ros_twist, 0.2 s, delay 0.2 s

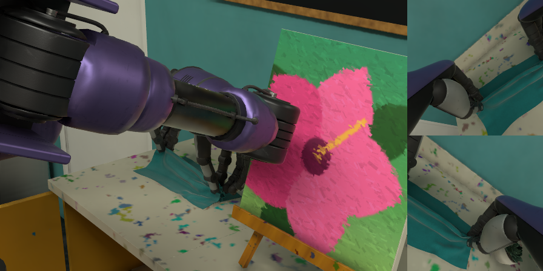R 753 175 47, 0 0 -100, 100 -8 0, 0, tips 25 66 219, 36 90 220, 7 91 219, -22 92 213, -49 95 191. L 759 450 78, 0 0 -100, -100 9 0, 0, tips 26 -67 218, 37 -90 220, 7 -87 219, -22 -88 213, -48 -92 191. Camera -277 -1143 824, 56 75 -36, 80 -60 -2

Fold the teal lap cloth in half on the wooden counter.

right_twist: {linear: {x: 0.000, y: 0.000, z: 0.000}, angular: {x: 0.00, y: 0.00, z: 0.00}}
right_gripper: {position: 0.031}
right_thumb: {thumb_x: 0.004, thumb_y: -0.005, thumb_z: -0.001}
right_index: {index_x: 0.001, index_y: 0.005, index_z: -0.006}
right_middle: {middle_x: 0.000, middle_y: 0.021, middle_z: 0.004}
right_ring: {ring_x: 0.000, ring_y: 0.015, ring_z: 0.001}
right_little: {little_x: 0.001, little_y: 0.028, little_z: 0.000}
left_twist: {linear: {x: 0.000, y: 0.000, z: 0.000}, angular: {x: 0.00, y: 0.00, z: 0.00}}
left_gripper: {position: 0.000}
left_thumb: {thumb_x: 0.000, thumb_y: 0.000, thumb_z: 0.000}
left_index: {index_x: 0.000, index_y: 0.000, index_z: 0.000}
left_middle: {middle_x: 0.000, middle_y: 0.000, middle_z: 0.000}
left_ring: {ring_x: 0.000, ring_y: 0.000, ring_z: 0.000}
left_little: {little_x: 0.000, little_y: 0.000, little_z: 0.000}
